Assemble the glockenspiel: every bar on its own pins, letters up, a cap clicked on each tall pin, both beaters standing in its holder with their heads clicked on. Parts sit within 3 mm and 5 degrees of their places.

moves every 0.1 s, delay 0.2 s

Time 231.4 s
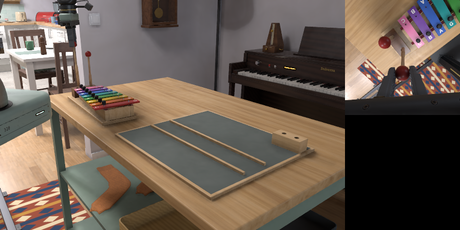C519 R396539582503600499504499400024e391444500

R498499500501500502500
hold
hold
hold
R500501500
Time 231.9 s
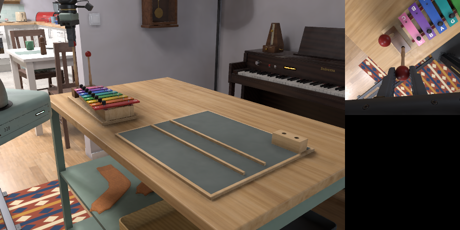C519 R395538582500600500504500400024e391444499

R499502500
R499504500
R500505500
R500505500
R500505500
R500506500
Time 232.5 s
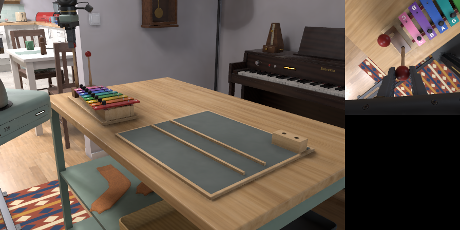C519 R395540582500600500504500400024e392444499

R500506500
R500506500
R500506500500500499500
R500505500500500497500
R500505500500500497500
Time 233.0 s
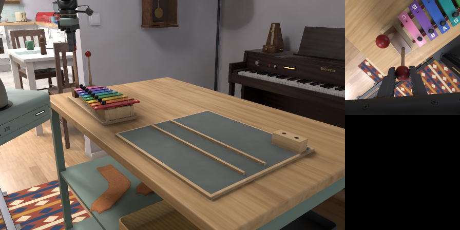C519 R395544582501600500504500400024e392445501

R500505500500500497500
R500505500499500496500
R500504500499500496500
R501505500500500497500
R501506499500500498500
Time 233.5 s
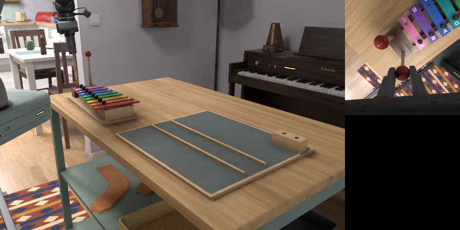C519 R395547582507600500504499400024e390445502

R501506500
R501505500
R501505500
R500505500
R499504500
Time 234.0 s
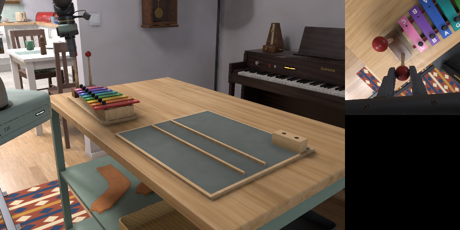C519 R396550582509600500504499400024e390446504

R500500500
hold
hold
hold
hold
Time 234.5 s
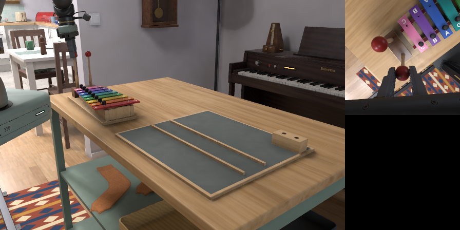C519 R395550582509600500504499400024e390446504

hold
R500500500500500500514
R500500500500500500512
hold
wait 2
R500491500
